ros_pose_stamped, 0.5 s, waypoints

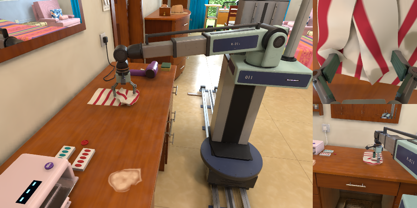R 226 -700 4, 0 0 -100, 35 -94 0, 92. Base. Camera 1110 -388 505, -85 -13 -52, -16 99 1
pose: {position: {x: 0.2262, y: -0.6999, z: 0.0041}, orientation: {x: 0.984, y: 0.178, z: -0.001, w: 0.000}}
gripper: {position: 0.0921}
base: {forward: 0.0000, left: 0.0000, turn_left: 0.000}

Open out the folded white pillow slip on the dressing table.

pose: {position: {x: 0.2261, y: -0.6997, z: 0.0003}, orientation: {x: 0.984, y: 0.178, z: -0.002, w: -0.006}}
base: {forward: -0.0002, left: 0.0000, turn_left: 0.000}
